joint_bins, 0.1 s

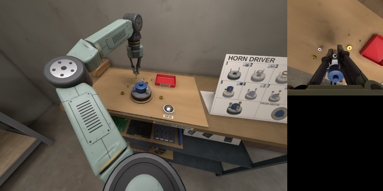R joints -47 114 83 76 67 103 -48, 783 59 119, -1 0 -100, 28 -96 0, 12. Torso joints 555. Base. Camera 237 1 437, 71 1 -70, 2 -100 0

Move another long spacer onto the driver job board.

127 124 131 132 131 123 127 16 128 128 128 128
